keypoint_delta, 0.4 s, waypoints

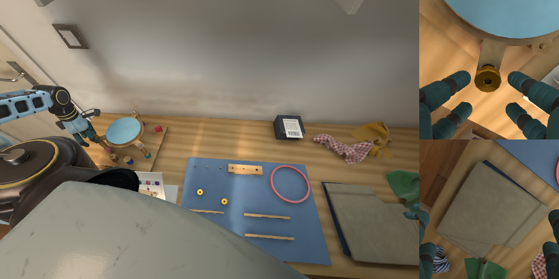R 542 426 6, 0 100 0, -52 0 85, 112, tips 19 -66 131, 19 66 131, -19 66 131, -19 -66 131. L -505 562 366, -7 100 -6, 55 -1 -84, 35, tips 18 25 131, 19 -26 131, -19 -26 131, -19 26 131. Base. Head 29 57. Camera 709, 0 84 54, 100 0 0

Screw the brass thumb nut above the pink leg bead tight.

R500500500500500500500500500i500500500m500500500r500500500 L502501496531500512487500477t500500500i500500500m500500499r500500500 B500500500 E500499
